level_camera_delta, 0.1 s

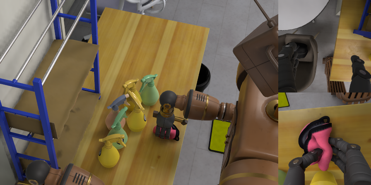R 179 1615 1135, 0 100 1, -26 1 -97, 12, tips 0 -13 143, 23 13 145, 0 17 147, -23 12 145. L -259 1417 669, 0 100 0, 25 0 97, 126, tips 0 76 145, 23 -74 147, 0 -74 147, -23 -74 147. Camera 1640, 3 76 65, 100 -4 0

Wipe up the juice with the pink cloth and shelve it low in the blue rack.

R497501485500500500488t500517492i500492497m500486496r500493497 L500500500
